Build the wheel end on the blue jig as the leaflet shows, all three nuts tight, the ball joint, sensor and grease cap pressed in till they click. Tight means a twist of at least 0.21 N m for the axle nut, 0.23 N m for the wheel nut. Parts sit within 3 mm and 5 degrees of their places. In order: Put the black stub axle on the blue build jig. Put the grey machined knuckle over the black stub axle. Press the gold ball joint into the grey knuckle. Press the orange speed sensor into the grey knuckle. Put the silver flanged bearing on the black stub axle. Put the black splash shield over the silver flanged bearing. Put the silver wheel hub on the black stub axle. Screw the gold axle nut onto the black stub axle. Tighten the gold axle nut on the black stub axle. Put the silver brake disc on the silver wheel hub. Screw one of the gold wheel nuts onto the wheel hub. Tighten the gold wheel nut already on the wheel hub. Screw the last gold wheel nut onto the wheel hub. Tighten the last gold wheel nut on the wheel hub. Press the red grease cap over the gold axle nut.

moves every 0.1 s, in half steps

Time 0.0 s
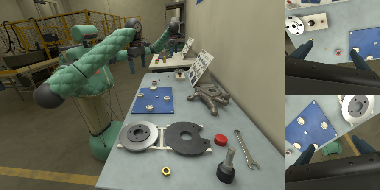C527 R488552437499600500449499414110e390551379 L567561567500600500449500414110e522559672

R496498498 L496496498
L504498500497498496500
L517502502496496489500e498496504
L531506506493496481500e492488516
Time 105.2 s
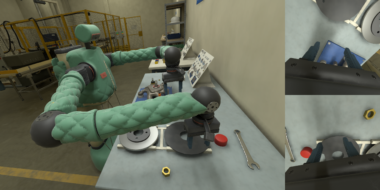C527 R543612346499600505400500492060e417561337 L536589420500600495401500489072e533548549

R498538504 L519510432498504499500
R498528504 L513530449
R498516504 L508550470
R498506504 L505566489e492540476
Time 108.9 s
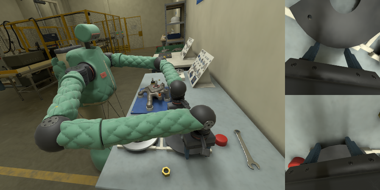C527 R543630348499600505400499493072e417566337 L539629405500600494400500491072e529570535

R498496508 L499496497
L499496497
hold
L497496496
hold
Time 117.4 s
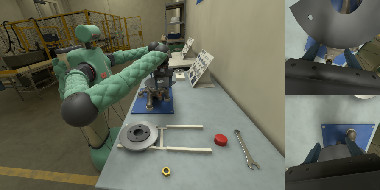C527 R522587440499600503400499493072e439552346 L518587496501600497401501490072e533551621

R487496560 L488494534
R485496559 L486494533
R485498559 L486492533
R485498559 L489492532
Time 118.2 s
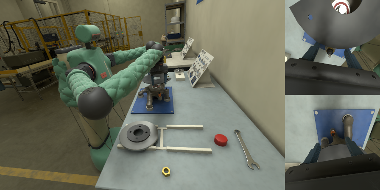C527 R518587458499600503400499494072e450551352 L514587515501600497400501490072e527553639

R493514539 L492514516
R493526528 L494524504
R495536520 L495534496
R497538516 L495540491
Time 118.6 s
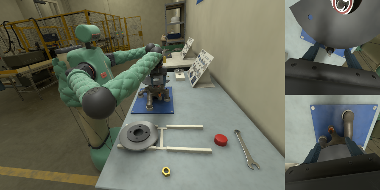C527 R517593462499600503400499494072e452553353 L513593519501600497401501490072e525556643

R498540514 L495542491496498500500
R497540516 L495538491e500526500
R498530514 L496528489
R498518514 L496516489
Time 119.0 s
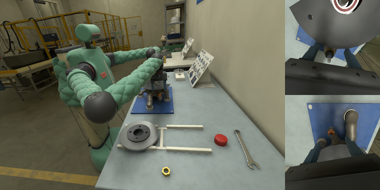C527 R517601462499600503400499493072e452557353 L513601519501600497401501489072e525560644

R498510514 L499508488
hold
hold
hold
R496496513 L496496489
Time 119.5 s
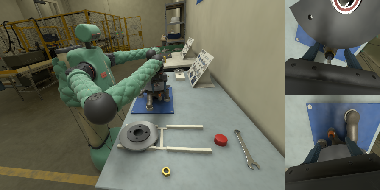C527 R517603462499600503400499493072e452558353 L513603519501600497401501489072e525561644

R494498513 L497498488
R494500513 L499500488
R496500513504504500500 L499500488
R496500513 L499500488496500500500
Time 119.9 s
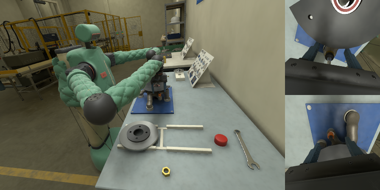C527 R517604461499600503400499494072e452558353 L513604518501600497401501490072e525561644

R496500513
R494500513 L496498489494500499500
L496498489
R496498513 L498498490
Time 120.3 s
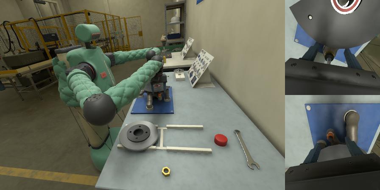C527 R517605461499600503400499494072e451559353 L512604518501600497400501490072e525562644

L499496488496500500500
hold
L498496490
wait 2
L498496490
R498498514 L498498490
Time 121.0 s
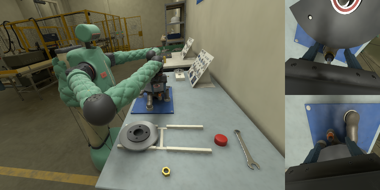C527 R517605461499600503400499494072e451559353 L513605518501600497400501490072e525562644

L498500490
R498500513
L498498490
R496500513 L498498490
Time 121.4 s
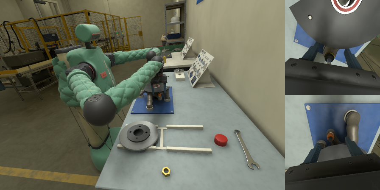C527 R517605461499600503400499494072e451559353 L513605518501600497400501490072e525562644

R496500513 L498498490
R496500513 L496498489
L496500489
R496498513
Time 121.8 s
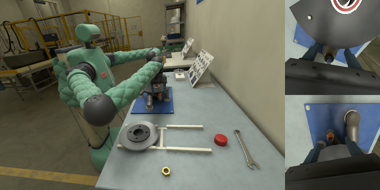C527 R517606461499600503400499494072e451560352 L512606518501600497400501490072e525563644

hold
L498496490
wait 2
R498498513 L498498490
R498500513 L499498488
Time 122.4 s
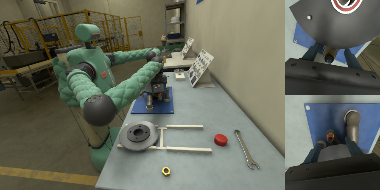C527 R517606461499600503400499494072e451560353 L513607518501600497400501490072e525563644

R497502512 L499500488
R496502513
R496502513 L498500490
R498502514 L498502490
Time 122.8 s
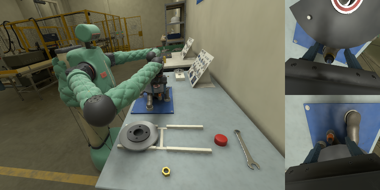C527 R517607461499600503400499494072e451560353 L513607518501600497400501490072e525563644

hold
hold
hold
R497500507 L498500495
R496500503 L498500499
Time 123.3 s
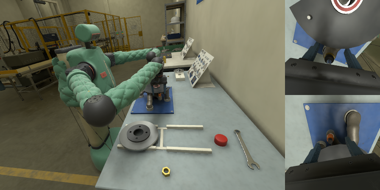C527 R517607461499600504400499494072e451560352 L513607518501600496400501490072e525564644

R498498499 L498498504
R498496495 L498496508
R500492491 L497492512
R497492492 L495492511
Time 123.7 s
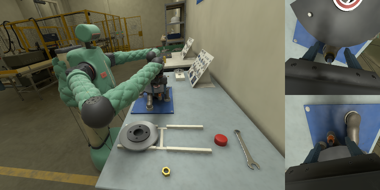C527 R517607460499600505400499495072e450561351 L513607520501600495400501490072e524564646

R498494495 L497494507
L498498504
hold
hold
hold
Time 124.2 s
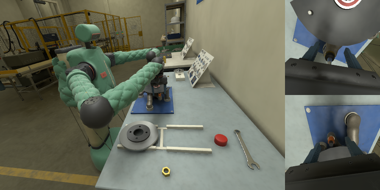C527 R517607459499600505400499495072e449561351 L512606520501600495400501490072e523564647

hold
R497498501
L496498500
R497498501
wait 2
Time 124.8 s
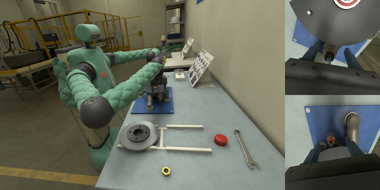C527 R517607459499600505400499495072e449561351 L512607520501600495400501490072e523564647

R497476501500502500478 L498474499500500500538
R497452501 L498450499
R496436494e502470501 L502434505e503488495
R497434483500498500500 L510434516500502500500
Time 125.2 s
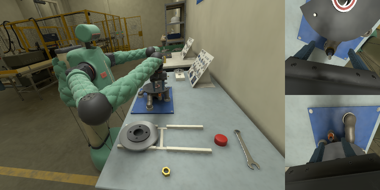C527 R516597458499600505400499496050e448556351 L513596520501600495400501490108e524561646

R496452458500492500500 L527452537500504500500
R493476432498488499500e481504489 L544476557500504500500e468476558
R491498416498486499500e441508470 L552494567502504501500
R493506412501486498500 L557498572502506501500
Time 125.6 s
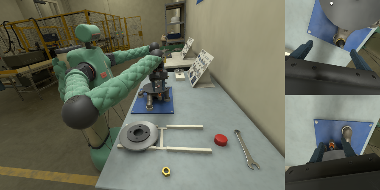C527 R515593443499600505401500487050e438555345 L522592532500600495400500494110e518556657

R492506410500486500500 L556500573
R490506411498486499500 L559500580501504498500
R491502413498488499500 L556498578501506498500
R492500410498486499500e443502479 L555498575503506499500e478510527
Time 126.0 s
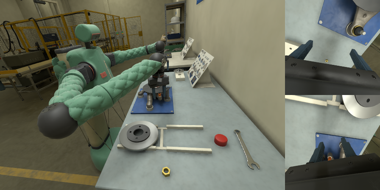C527 R514595423499600504403500476050e422557338 L535592549500600496400500498110e508558671

R492500410498486499500 L554498572503506499500e468504540
R490502409498486499500 L556498573
R488504410498486499500 L557496576500504500500
R489504408498486499500 L558500574502506501500
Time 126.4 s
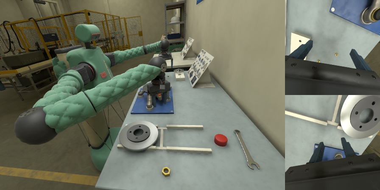C527 R512596403499600503406500466050e408557334 L547592565500600496400500502110e499559680

R491504412497486501500 L558500572503506499500
R493502408497488501500 L558500572501504498500e479500521
R493502408498488499500 L558498574501504498500
R492500410498486499500 L553498574501506498500
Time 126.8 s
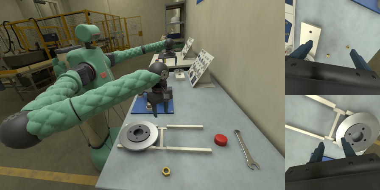C527 R511597383499600503410500457050e397558332 L560592580500600497400500506110e493559686

R491500412498486499500 L552498572503506499500
R491502412498486499500 L555498571503504499500
R492504410498486499500e477498498 L559500571501504498500e499504502
R493504412498486499500 L558500572501506498500
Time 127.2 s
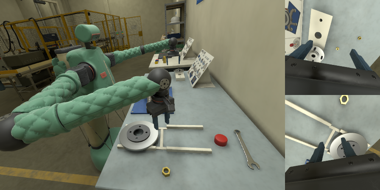C527 R509598363499600502415500447050e389558331 L573593596500600498400500510110e489559689

R491504412498486499500 L558500574501506498500e499496502
R490508415498486499500 L554500572502504501500
R489506408496486498500 L555498575502504501500
R492508410496488498500 L553500574501506498500
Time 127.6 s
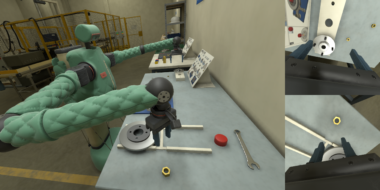C527 R508600344499600501421500439050e383558331 L585593611499600499401499514110e488559691

R495520427498490499500 L551508569501506498500
R496538449498492499500 L544520561503504499500
R497562474 L527546540
R497576492 L511566519e504514497
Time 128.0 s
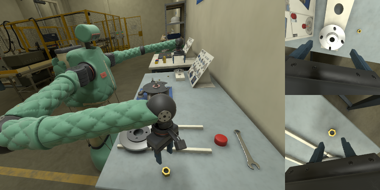C527 R507611334500600500424500435050e381560331 L593601622499600500401499516110e488561691

R496566498500500500500e512508499 L504560506
R497540501 L502534501
R497516501 L498518499
hold
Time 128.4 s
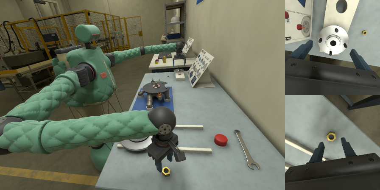C527 R507620334500600500424500435050e380561331 L594608622500600500401500516110e487562691

R499496502
hold
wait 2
L496504503
L495510502
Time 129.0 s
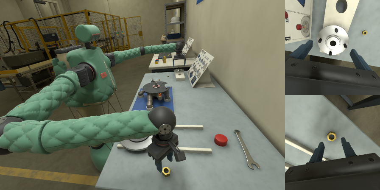C527 R507620334500600500424500435050e380561331 L593609622500600500401500516110e487562691

L494518504498500499500
L494522504
L495524502
L497522501
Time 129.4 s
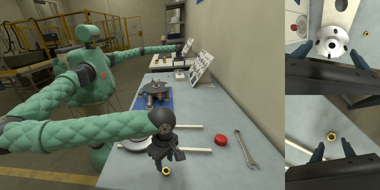C527 R507619334500600500424500435050e380561331 L592614622500600499401500516110e486564692

L497522501
L499522502
L499518502
L497510501
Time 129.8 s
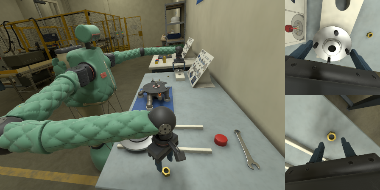C527 R507619334500600500424500435050e380561331 L593619623500600499401500516110e486565692

L497502501
hold
hold
L500498500501500498460
L500498500501500498460
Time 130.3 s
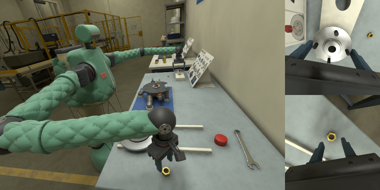C527 R507619334500600500424500435050e380561331 L593619622501600500401501516110e485566692

L500498500500500500460
hold
hold
L497498501500500500460
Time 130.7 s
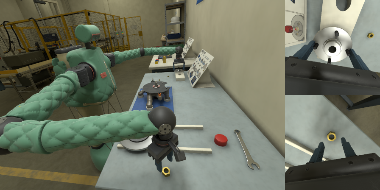C527 R507619334500600500424500435050e380561331 L593619622500600500401500516099e486566692

L497498501500500500490
L497498501500500500490
L497498501500500500490
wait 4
L499480502
L499460502
L499434502
L497412501
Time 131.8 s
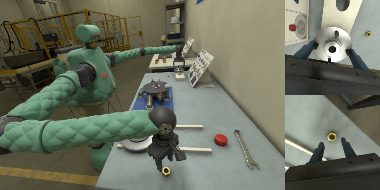C527 R507619334500600500424500435050e380561331 L593614623500600500401500516099e486564692

L495408497
L492418489
L485436475e518484486
L481444462
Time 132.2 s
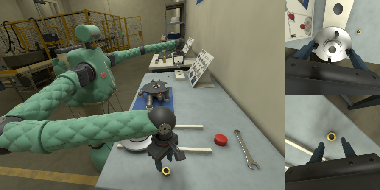C527 R507619334500600500424500435050e380561331 L591599620500600500401500516099e487561692

L473452449
L467460444
L465460443e521490484
L465458443
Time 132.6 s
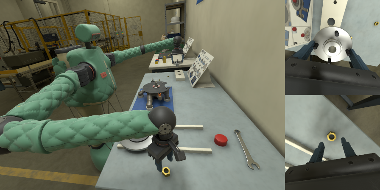C527 R507619334500600500424500435050e380560331 L585591609500600500401500516099e489558690

L466460446
L464462445
L462462444
L462462444e524490478
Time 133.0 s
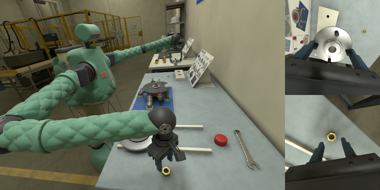C527 R507620334500600500424500435050e380560331 L578585597500600500401500516099e492557687

L464462445
L466462446
L465460443
L463464442e529488472
